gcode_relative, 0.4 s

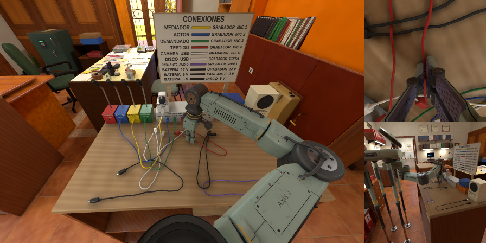R 671 -41 21, 3 5 -100, -85 53 0, 2. Base. Head 0 41. Camera 240 0 508, 75 0 -66, 0 -100 0

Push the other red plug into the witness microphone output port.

G91 G1 X-2.1 Y-3.0 Z14.8 A0.0 B0.0 C0.0 S0.1
